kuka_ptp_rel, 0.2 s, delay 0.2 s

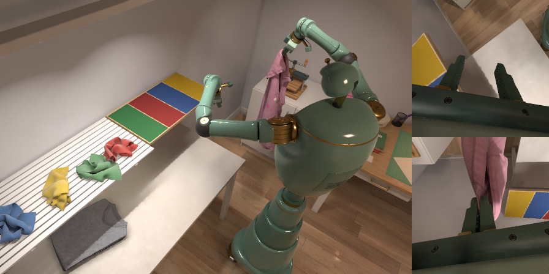R joints 107 14 -70 74 124 -127 -121, 535 -55 1531, 42 8 -90, -65 72 -23, 3. L joints 64 65 -58 99 115 -85 -51, 498 312 1292, 32 -38 -87, -90 18 -41, 50. Torso joints 602. Base. Camera -700 870 2302, 66 -27 -70, -31 -95 8

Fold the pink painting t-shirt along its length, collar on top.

R: PTP_REL {A1 -0.01, A2 -0.20, A3 -0.01, A4 -0.26, A5 -0.09, A6 0.01, A7 -0.08}
R: GRIP(4.4)
L: PTP_REL {A1 -0.04, A2 -0.02, A3 0.02, A4 -0.19, A5 0.07, A6 0.01, A7 -0.20}
SET_base({forward -12.8, left 32.9, turn_left 6.15})
